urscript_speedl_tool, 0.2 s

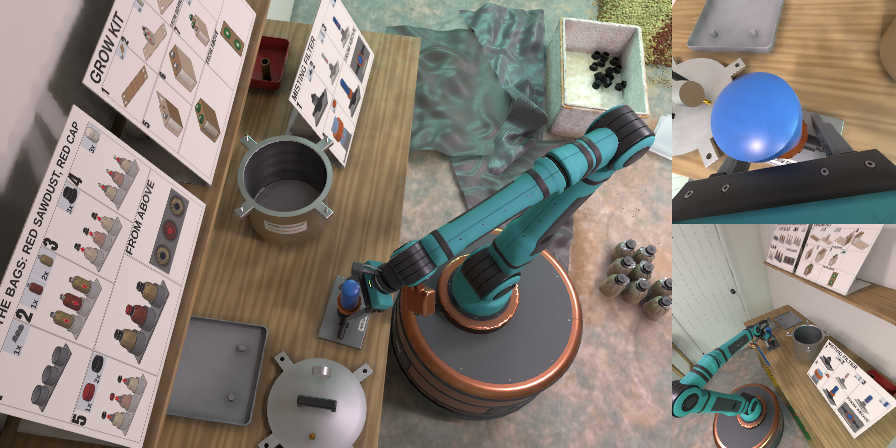R 61 1468 526, -61 78 -13, -20 0 98, 74. Base. Camera 1546, 2 89 45, 100 -2 0

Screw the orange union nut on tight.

speedl(in_tool([-0.001, -0.001, 0.002, 0.07, -0.02, -0.07]), a=5)
rq_move(149)
set_base([0.000, 0.000, 0.00])
